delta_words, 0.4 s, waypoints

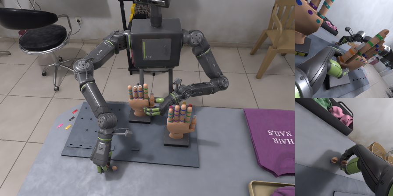R -215 843 336, -3 100 -7, -28 -8 -96, 8, tips 15 35 124, 23 56 124, 6 61 125, -10 43 56, -22 42 51. L -36 768 619, -98 15 11, 11 1 99, 22, tips 15 -29 124, 24 -66 125, 6 -66 125, -11 -43 56, -22 -41 51. Base. Camera 871, -3 75 66, 100 4 0

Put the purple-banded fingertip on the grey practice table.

R down 8 tipaway 0 close 8t500513496i499498500m500489495r500500500l500500500 L down 4 away 1 tipaway 0 close 15t500472489i497519493m499514495r500500500l500500500 B500500500
